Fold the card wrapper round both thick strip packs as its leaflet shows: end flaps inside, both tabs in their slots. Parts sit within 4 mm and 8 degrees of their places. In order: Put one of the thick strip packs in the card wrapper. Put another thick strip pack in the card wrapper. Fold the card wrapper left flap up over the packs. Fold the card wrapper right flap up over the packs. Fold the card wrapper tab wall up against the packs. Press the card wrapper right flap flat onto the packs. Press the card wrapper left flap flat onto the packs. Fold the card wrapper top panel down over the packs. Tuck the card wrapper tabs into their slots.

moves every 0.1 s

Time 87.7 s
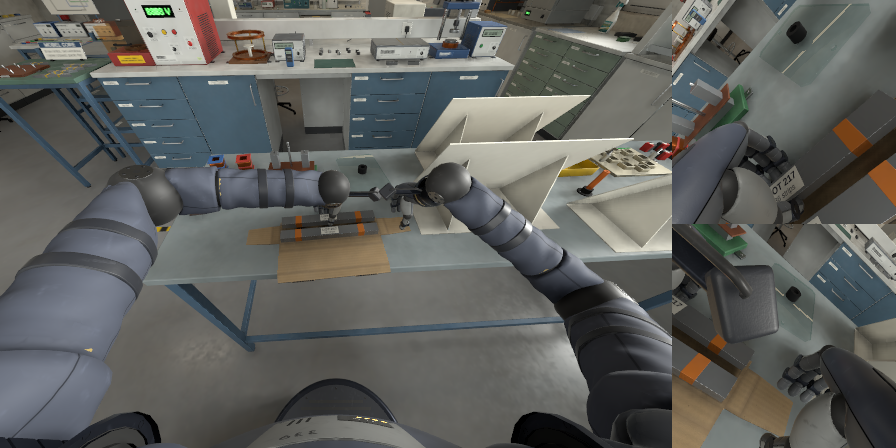C549 R544613356500600500489500599048t515515624i521578626m504579625r487579622l473581609e607593286 L496625367489599499505499400024t515473624i520434625m504434626r487435622l472437610e427559316 E500549

hold
hold
L499501499t498477492i500512496m501508497r500503499
Lt499492498i500504499m500503499r500501500
L499501499t500501500i500499500m500499500r500499500l500499500
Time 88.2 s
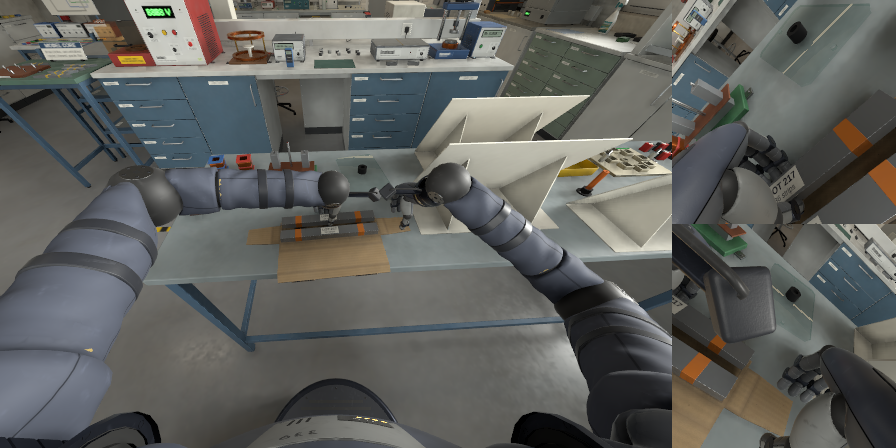C549 R544613356500600500489500599048t515515624i521578626m504579625r487579622l473581609e607593287 L496625367489599499505500400025t516474624i520434625m504434626r487435622l472437610e427559317 E500549

Lt500502500i500498500m500498500r500498500l500497500
Lt500503500i500497500m500496500r500496500l500496500
Lt500503500i500496500m500496500r500495500l500495500
Lt499503500i500495500m500496500r500495500l500491500
